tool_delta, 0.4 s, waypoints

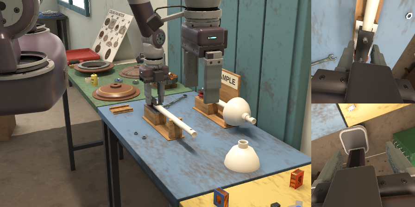R 83 235 712, 0 100 0, 27 0 -96, 94. L -14 464 1289, 0 100 0, -91 -1 -41, 38. Camera 1368, -1 35 94, 100 2 0

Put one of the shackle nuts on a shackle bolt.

R500500500500500500500 L500500496500500500500
